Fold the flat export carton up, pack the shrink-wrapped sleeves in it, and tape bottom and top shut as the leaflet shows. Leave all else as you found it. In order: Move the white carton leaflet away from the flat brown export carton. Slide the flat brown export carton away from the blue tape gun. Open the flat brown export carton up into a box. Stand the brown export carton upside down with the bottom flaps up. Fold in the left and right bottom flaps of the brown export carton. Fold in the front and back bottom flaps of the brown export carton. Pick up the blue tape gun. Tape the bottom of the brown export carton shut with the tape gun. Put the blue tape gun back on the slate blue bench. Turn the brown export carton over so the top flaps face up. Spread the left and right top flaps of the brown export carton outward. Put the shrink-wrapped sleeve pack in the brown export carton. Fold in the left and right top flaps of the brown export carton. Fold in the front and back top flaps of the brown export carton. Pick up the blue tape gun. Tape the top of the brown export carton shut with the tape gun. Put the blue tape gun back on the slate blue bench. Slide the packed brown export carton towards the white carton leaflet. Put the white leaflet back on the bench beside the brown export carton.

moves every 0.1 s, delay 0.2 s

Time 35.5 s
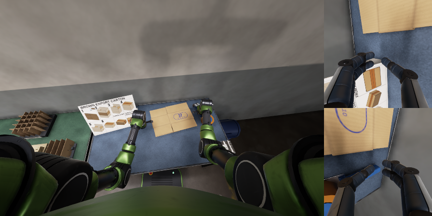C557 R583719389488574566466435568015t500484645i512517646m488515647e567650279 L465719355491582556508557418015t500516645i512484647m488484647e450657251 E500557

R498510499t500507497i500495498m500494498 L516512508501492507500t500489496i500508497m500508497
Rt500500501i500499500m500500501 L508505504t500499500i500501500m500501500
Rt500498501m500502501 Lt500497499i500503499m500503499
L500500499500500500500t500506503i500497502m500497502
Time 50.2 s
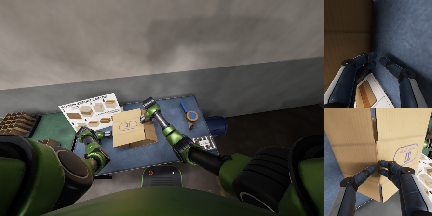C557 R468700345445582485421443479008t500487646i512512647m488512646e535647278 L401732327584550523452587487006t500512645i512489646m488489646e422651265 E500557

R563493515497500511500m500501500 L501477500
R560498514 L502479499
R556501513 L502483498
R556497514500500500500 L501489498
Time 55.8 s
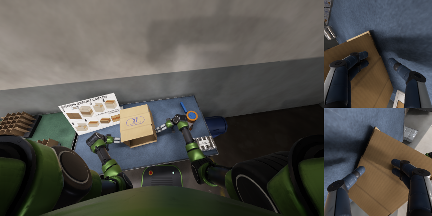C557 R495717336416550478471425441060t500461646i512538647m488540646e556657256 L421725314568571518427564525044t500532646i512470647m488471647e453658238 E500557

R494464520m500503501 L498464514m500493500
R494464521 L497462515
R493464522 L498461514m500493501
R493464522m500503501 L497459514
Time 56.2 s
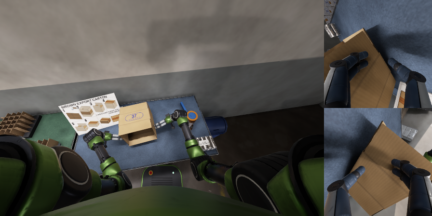C557 R494707343416550478471425440060t500461646i512538647m488539647e555656261 L420715318568571518427564524045t500532646i512470647m488470646e452658239 E500557

R494464522m500503500 L497458514
R495466522m500503500 L497458513
R495467522 L498459513
R496472520m500503500 L499462511
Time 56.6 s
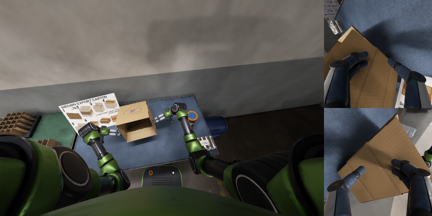C557 R492696350416550478471425441060t500461646i512538647m488538647e553654267 L418702323568571518427564524046t500532646i512470647m488468647e449658242 E500557

R497479517 L500469508
R497486515 L500475506m500496500
R497491512 L500479505
R496494512 L499483506
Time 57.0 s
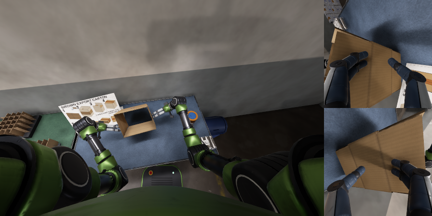C557 R490689355416550478471425441060t500461646i512538647m488538646e552653272 L418693326568571518427564524046t500532646i512470647m488468647e446658245 E500557

R497498511 L499486507m500496501
R498503511 L499492509m500496501
R499508511 L500499510m500497501
R500512510m500503501 L501506510
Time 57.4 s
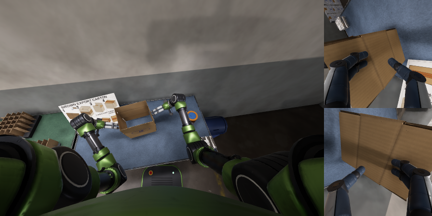C557 R489688359416550477471425441059t500461646i512538647m488538646e551651277 L417687328568571518427564525046t500532646i512470647m488468647e444658248 E500557

R501514509 L501510509
R505513508 L497510505
R511507506m500504501 L490505500
R516500506 L484500495
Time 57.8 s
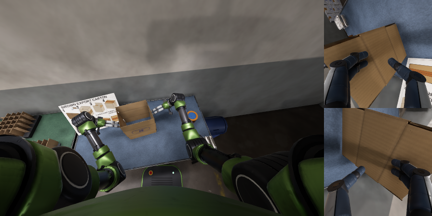C557 R489692363416550477471425441059t500461646i512538647m488537647e550650280 L417689331568571518427564525045t500532646i512470647m488469647e443657250 E500557

R519495505m500501500 L481495493500500500500m500501500
R517493504m500498500 L484494494m500503499
R512495503m500497499
R506497501
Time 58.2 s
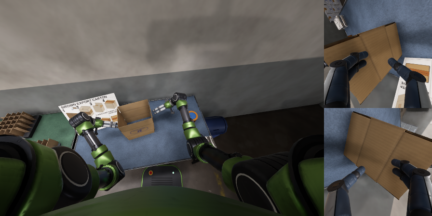C557 R494692365416550478471425441061t500461646i512538647m488541647e551649281 L412689331569571518427564525047t500532646i512470647m488467647e441657251 E500557

Lm500501500
hold
hold
hold
hold
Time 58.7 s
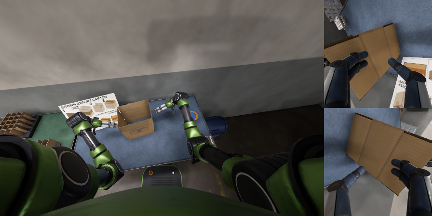C557 R496691365416550478471425440059t500461646i512538647m488538647e552649282 L410689330568571518427564525045t500532646i512470647m488469647e440657252 E500557

L501499498
R501499498
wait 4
R498506504500499500500 L502505497500499500500
R495513510500498500500 L504512494500498500500
R490522518500496500500 L508522490500496500500
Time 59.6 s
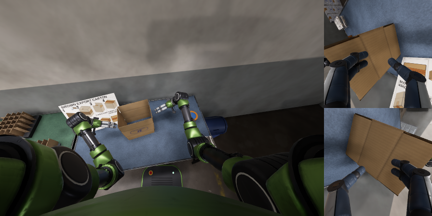C557 R496691365416550478471425440059t500461646i512538647m488538647e552649282 L410689330568571518427564525045t500532646i512470647m488469647e440657252 E500557

R487529522501495500500 L510529487500495500500
R487528521501496500500 L510529487500495500500
R488524516501497499500 L509525489500496500500
R488515508501498499500 L510516493
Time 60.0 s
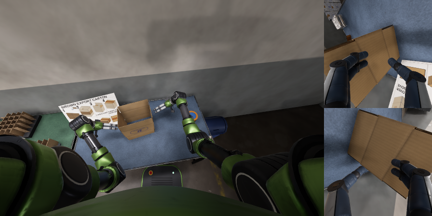C557 R493697370417550474473425440059t500461646i512538647m488538647e550645289 L412695328568571520427564522045t500532646i512470647m488469647e443657249 E500557

R487507501 L512508497
R487502497 L514502500
R488500496500500500500 L512499501
R492500497 L509499501
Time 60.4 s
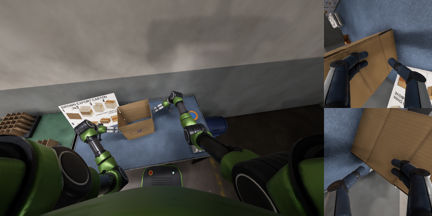C557 R489704374418550472475425438059t500461646i512538647m488538647e548640296 L415701325567571522426565519045t500532646i512470647m488469647e447658244 E500557

R497500499 L504499500
R506500501 L496499497
R512499503m500502501 L489499495
R512499503 L489499495
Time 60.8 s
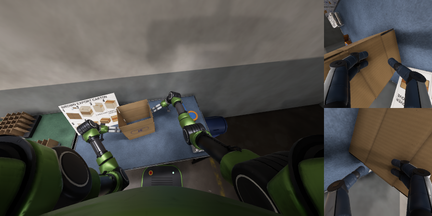C557 R486704374418550472475425438059t500461646i512538647m488537646e546639297 L418701326567571522426564519045t500532646i512470647m488470646e448658243 E500557

hold
R504499500m500499500
R502499499
hold
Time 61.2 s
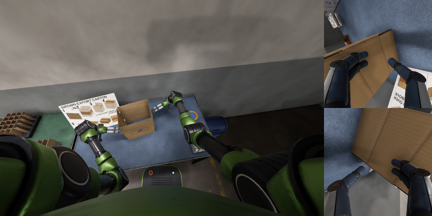C557 R488704374418550472475425438060t500461646i512538647m488539647e547639298 L415701325567570522426565519045t500532646i512470647m488470647e447658244 E500557

hold
R508497498501501499500i500499500 L498491500503500501500
R516494498t500501500 L495481501507501501500
R527490498502502497500t500504499i500497499m500497499 L492466503511502502500
R535487497503503497500i500497500m500496500 L491453504514505503500t500499500i500501500m500501500
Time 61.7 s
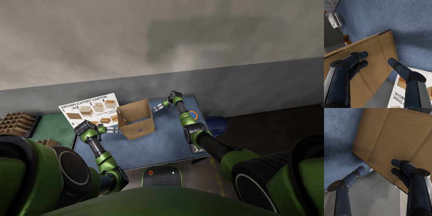C557 R489704375418551472475425438060t500461646i512538647m488538647e548639297 L415701325567571522426564520045t500532646i512470647m488470647e447658244 E500557

R544484496504504495500t500505499i500496500m500496500 L494440507517510505500t500496499i500503499m500503499
R552482495504504495500t500510498i500492499m500492499 L501431511519515506500t500497500i500503500m500503500
R557479495505505494500t500502500i500499500m500498500 L513429517519523507500t500496499i500503499m500503499
R559479495505505494500t500507499i500494499m500494499 L527433523516529508500t500491498i500507499m500507499
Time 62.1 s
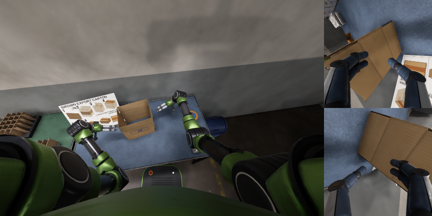C557 R499700374419554476470428437052t500465645i512535647m488535647e552644292 L412688326566569529425558532043t500530645i512471646m488471646e447658244 E500557

R559478496505505494500t500499501i500498500m500499500 L542444530511534509500t500499500i500500501m500500501
R559478497504504494500t500503500i500497500m500497500 L554455536507535509500t500494499i500505500m500505500
R560478497504504494500t500499501i500498501 L563466540503534507500t500500502i500502501m500501501
R560479497504505493500t500504500i500497500m500497500 L569474542500531506500t500498500i500503499m500503499
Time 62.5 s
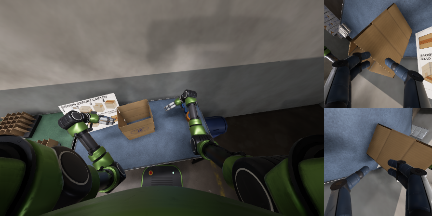C557 R517694373422561484462434435040t500472644i512529646m488529646e557648284 L418666334567570522434543561031t500524644i512475646m488475646e442657251 E500557

R560478497505505493500t500501501 L572480540498527505500t500491497i500508498m500508498
R560478497505505493500t500504499i500497499m500497499 L573484537497523505500t500496500i500504500m500504500
R560478497505505494500t500511497i500491498m500491498 L575488534497519504500
R560478497504505494500t500504501i500496501m500497501 L576492532497516504500t500499500i500501500m500501500
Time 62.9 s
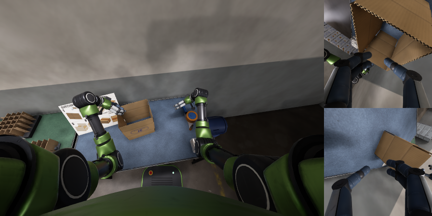C557 R537687373426567491454441434036t500474645i512527646m488527646e562650280 L439657346565576499457538582024t500520644i512479646m488479645e439654265 E500557

R560478497505505494500t500500501i500497501m500498501 L578494529497513504500t500490497i500508498m500508498
R560478497505504493500t500502500i500499500m500499500 L579495526498510504500t500501500i500500501m500499500
R560478497505504493500t500511496i500492498m500492498 L579495523499507503500t500497500i500503500m500503500
R559477497504505493500t500503501i500496501m500496501 L579495520499505503500t500503502i500500501m500500501
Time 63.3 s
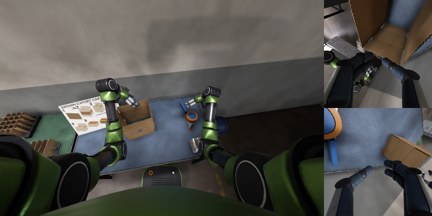C557 R558680372431573500445449434026t500479645i512522646m488522646e568650278 L466654358559579482473540588012t500513643i512485645m488485645e446649281 E500557

R558477496504505493500t500499502i500498501m500498501 L579496518500502502500t500500501i500501500m500500501
R557477495505505494500t500499501 L579497518502500501500t500494498i500506498m500505499
R553479496505504494500t500509497i500493498m500493498 L572497518503497500500t500499500i500501500m500501500
R547482496504504495500t500501500i500499500m500499500 L563497517503496499500t500497499i500503499m500503499
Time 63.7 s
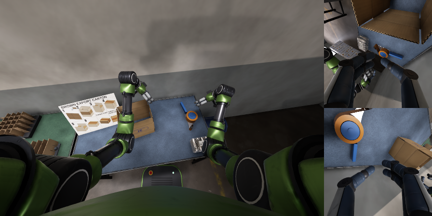C557 R575674372437577507439455435017t500483645i512517646m488518646e572649279 L488653364555580478477540589014t500515645i512485646m488484646e453646287 E500557

R537486497503503496500t500503499i500497499m500497499 L548497514503495499500t500504502i500497501m500498501
R528490497502502496500t500496502i500501501m500500501 L535497510503495499500
R516493498t500501500i500499500m500499500 L520498506
Rt500504499i500496499m500497499 L509498502502498499500i500499501
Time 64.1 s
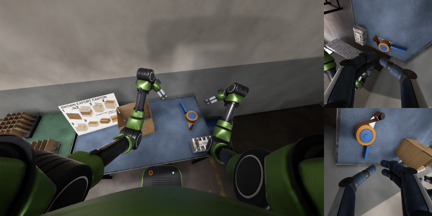C557 R591668371441580513434462436011t500487644i512514646m488515646e576648280 L509652370556581482474538589009t500513644i512488645m488486645e462642292 E500557

Rt500498501i500501501m500500501
Rm500501501 L500499499
Ri500502501
hold
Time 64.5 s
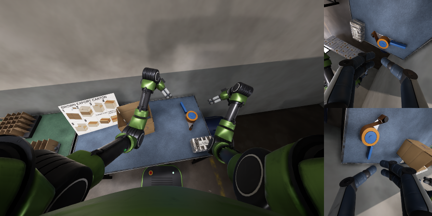C557 R596667371443581514432464436008t500488644i512513646m488513646e578647280 L515652372557581485472536589014t500516645i512485647m488485646e464641292 E500557

hold
hold
R498498499 L497499499
R497498499
hold
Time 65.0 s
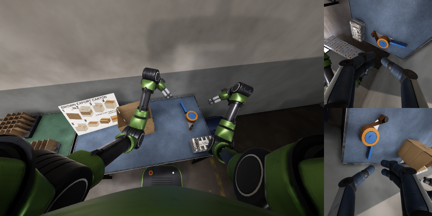C557 R596667371443581514432464436013t500484646i512515647m488515647e578647280 L515652372557581485472536589014t500516645i512485647m488485646e464641292 E500557

R498499499
hold
hold
B499501503
B497502512
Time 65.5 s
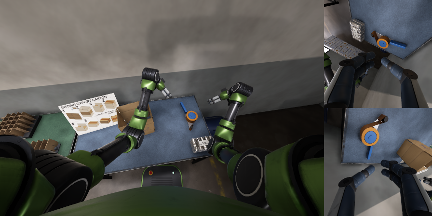C557 R595667371443581514432464436013t500484646i512515647m488515647e578647280 L515652372557581485472536589014t500516645i512485647m488485646e464641292 E500557

B493504526
B489506540
L496499497 B486508551
B483509561
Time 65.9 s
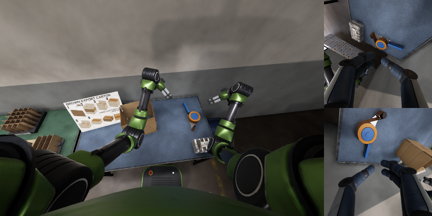C558 R595667371443581514432464436013t500484646i512515647m488515647e578647279 L514652372557581485472536589014t500516645i512485647m488485646e464641293 E500557

B481510569
B480511574
B479511576
B479511577
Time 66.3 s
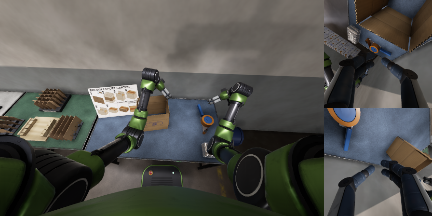C557 R595666371443581514432464436013t500484646i512515647m488515647e580648279 L514652372557581485472536589014t500516645i512485647m488485646e467642294 E500557

B480511574
B481510568
B483509560
B486508551
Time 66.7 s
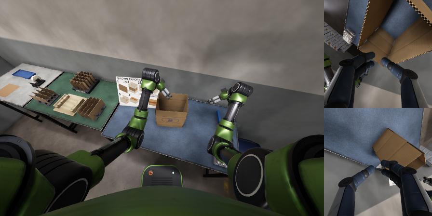C557 R595666371443581514432464436013t500484646i512515647m488515647e580647279 L515652372557581485472536589014t500516645i512485647m488485646e467642294 E500557

B490506538
B494504525
B497502511
hold
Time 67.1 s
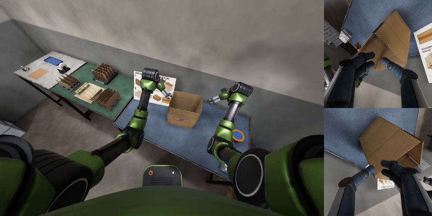C557 R596666372444581514432464436013t500484646i512515647m488515647e580647281 L515652372557581485472536589014t500516645i512485647m488485646e466642294 E500557

hold
hold
hold
hold
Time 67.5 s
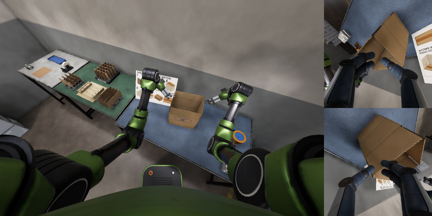C557 R595667371443581514432464436013t500484646i512515647m488515647e578647280 L514652372557581485472536589014t500516645i512485647m488485646e464642292 E500557

hold
hold
hold
R504499498 L493502504
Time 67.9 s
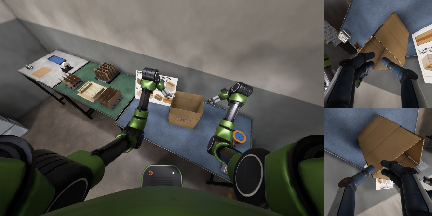C557 R595666371443581514432464436013t500484646i512515647m488515647e578647280 L515652372557581485472536589014t500516645i512485647m488485646e464642292 E500557

R508500496 L487507509
R513506494 L484518518
R514513494 L485530525
R510524495500501500500 L489544533
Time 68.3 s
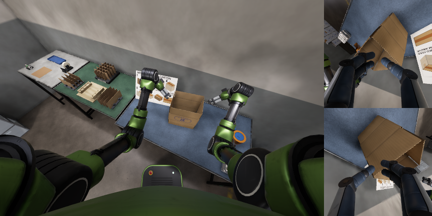C557 R597667371443581514432464436013t500484646i512515647m488515647e578647280 L512653374557581485472536589014t500516645i512485647m488485646e463641293 E500557

R504532496 L494554537
R496533498 L501557536
R491529500 L506553530
R487520502 L512542521
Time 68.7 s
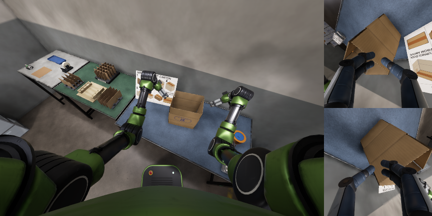C557 R600675370443581515432464436013t500484646i512515647m488515647e579648278 L510667385557581484472537589014t500516645i512485647m488485646e462639296 E500557

R487512502 L514530512
R490505501 L511517506
L506508501
R497500499
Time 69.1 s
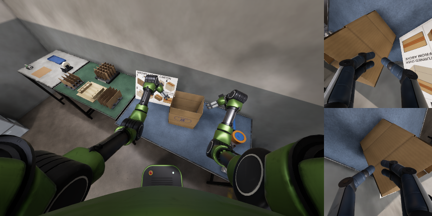C557 R597681370443581515432464436013t500484646i512515647m488515647e577649276 L513681392557581484472537589014t500516645i512485647m488485646e464635301 E500557

hold
hold
hold
R491496501 L508495497
R482494504 L516492494501500501500
